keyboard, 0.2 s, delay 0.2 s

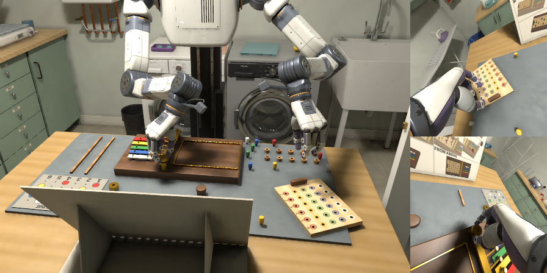R -137 557 894, 0 100 0, -81 1 -58, 12, tips 9 28 125, 20 65 126, 7 44 71, -10 41 64, -21 41 57. L 259 502 832, 0 100 1, -30 -1 95, 12, tips 11 -26 124, 21 -72 125, 6 -34 78, -12 -67 121, -18 -33 68. Base. Camera 1490, -1 48 88, 100 2 0

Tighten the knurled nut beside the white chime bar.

R> z3 thumb -2 -14 3 index -2 14 3 L> x1
